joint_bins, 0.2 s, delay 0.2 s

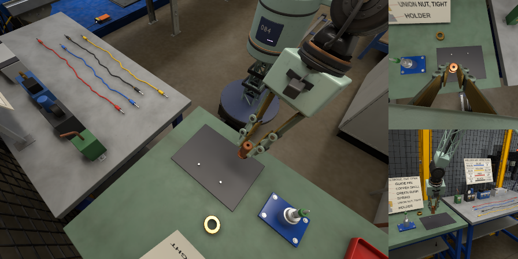R joints -26 42 109 -55 18 -91, 819 288 146, 38 -10 -92, -22 -98 1, 26. Torso joints 222. Camera 1090 322 588, -40 -34 -85, -66 75 0

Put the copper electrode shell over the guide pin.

121 129 116 150 133 98 31 128
